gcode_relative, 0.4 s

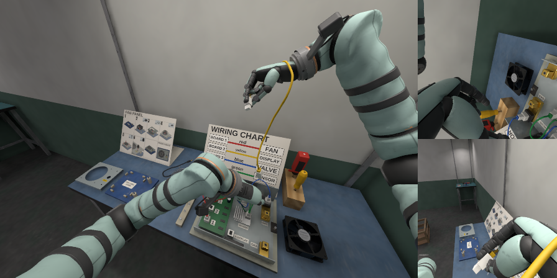R 446 -77 534, -43 58 -69, 81 59 0, 0, tips -3 36 100, 15 38 103, 5 38 53. L 374 -108 266, 54 -19 -82, 33 94 -1, 34, tips 13 -7 105, 13 -71 105, 5 -37 63. Base. Camera 123 2 643, 82 3 -57, 3 -100 0

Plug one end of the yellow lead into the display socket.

T1 G91 G1 X8.6 Y3.2 Z-48.1
T2 G91 G1 X0.0 Y0.0 Z0.0 A0.0 B0.0 C0.0 S34.1
